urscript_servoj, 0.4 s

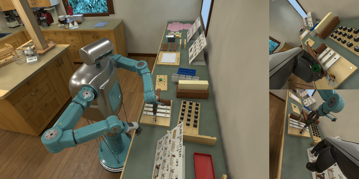R joints 65 94 -62 132 96 -50 -9, 358 -309 1074, 0 0 -100, 71 70 0, 33, tips 15 23 124, 22 70 125, 4 71 125. L joints 97 -17 -102 58 88 -116 161, 448 -26 1043, -1 0 -100, -2 -100 0, 28, tips 15 -25 124, 21 -68 125, 4 -68 125. Torso joints 372. Base. Camera 582 -832 1893, -25 73 -63, 96 25 -9
servoj([1.1295, 1.6479, -1.0804, 2.3032, 1.6694, -0.8777, -0.1498]) # right
rq_move(168) # right
set_thumb([0.015, 0.023, 0.124]) # right
set_index([0.022, 0.070, 0.125]) # right
set_middle([0.004, 0.071, 0.125]) # right
servoj([1.7017, -0.2949, -1.7831, 1.0111, 1.5438, -2.0227, 2.8087]) # left
rq_move(181) # left
set_thumb([0.015, -0.025, 0.124]) # left
set_index([0.021, -0.068, 0.125]) # left
set_middle([0.004, -0.068, 0.125]) # left
set_torso([0.372])
set_base([0.000, 0.000, 0.0000])

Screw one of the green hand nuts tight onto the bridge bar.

servoj([1.1388, 1.6530, -1.0704, 2.3065, 1.6822, -0.8886, -0.1501]) # right
rq_move(169) # right
set_index([0.022, 0.070, 0.126]) # right
servoj([1.7370, -0.1478, -1.7581, 1.4201, 1.3043, -1.9135, 2.4750]) # left
rq_move(220) # left
set_thumb([0.017, -0.043, 0.119]) # left
set_index([0.020, -0.055, 0.122]) # left
set_middle([0.004, -0.062, 0.123]) # left
set_torso([0.367])
